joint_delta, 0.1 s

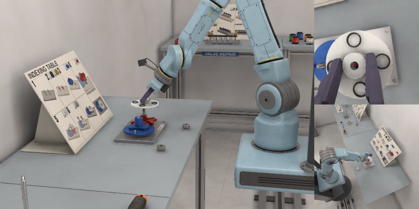R joints 37 19 41 134 52 -15 129, 525 -9 921, 64 1 -77, 3 -100 1, 33. Torso joints 431. Base. Camera 82 1655 1387, 23 -93 -28, -97 -23 -2

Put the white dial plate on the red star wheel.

R493509506498502489507491 B500500500
